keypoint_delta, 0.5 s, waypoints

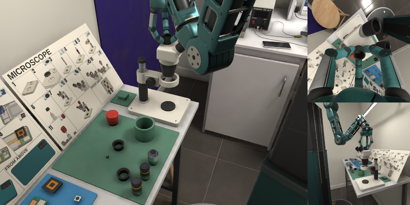R 37 372 797, 7 100 -4, 2 -4 -100, 24, tips 0 -20 152, 18 10 152, -17 10 152. Base. Camera 677, -1 63 78, 100 1 0

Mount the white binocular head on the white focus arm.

R499509501505498485502499514t500522488i471484481m528486482 B500500500
